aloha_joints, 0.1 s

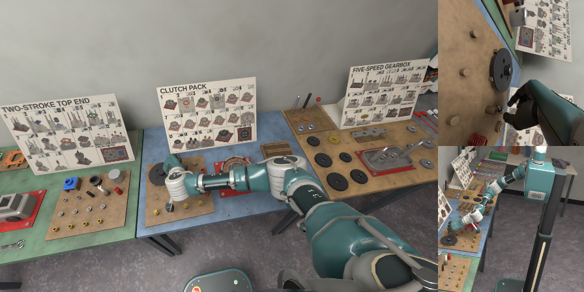R joints 49 15 -95 84 -9 -65 34, 560 59 843, 55 -45 -70, 64 77 0, 5, tips 15 32 125, 15 61 125, 6 44 74, -10 41 65, -21 39 60. Torso joints 815. Base. Head -11 53. Camera 127 -16 1528, 59 -11 -80, -19 -98 0
[0.857, 0.257, -1.653, 1.475, -0.161, -1.127, 0.602, 0.05, 0.015, 0.032, 0.125, 0.015, 0.061, 0.125, 0.006, 0.044, 0.074, -0.010, 0.041, 0.065, -0.021, 0.039, 0.060, 0.815, 0.000, 0.000, 0.000, -0.192, 0.924]

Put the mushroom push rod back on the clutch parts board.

[0.874, 0.288, -1.622, 1.500, -0.062, -1.072, 0.575, 0.10, 0.015, 0.028, 0.124, 0.014, 0.066, 0.125, 0.006, 0.044, 0.073, -0.010, 0.041, 0.065, -0.021, 0.039, 0.060, 0.815, 0.000, 0.000, 0.000, -0.193, 0.924]
